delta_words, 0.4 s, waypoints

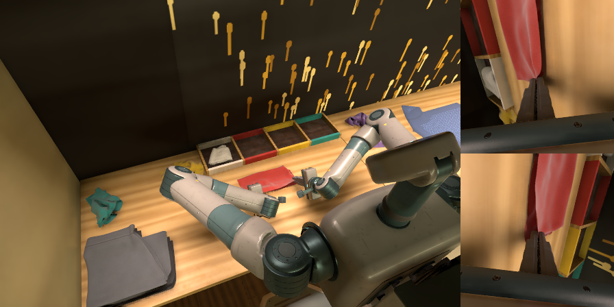R 300 1070 827, -24 68 69, -22 -73 64, 2. L 69 1068 744, -24 68 69, 23 73 -64, 2. Base. Camera 1097, -1 73 68, 100 1 0

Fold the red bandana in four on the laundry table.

R right 1 down 3 near 1 tipaway 1 close 2 L right 1 down 3 near 2 tipaway 1 close 2 B500500500
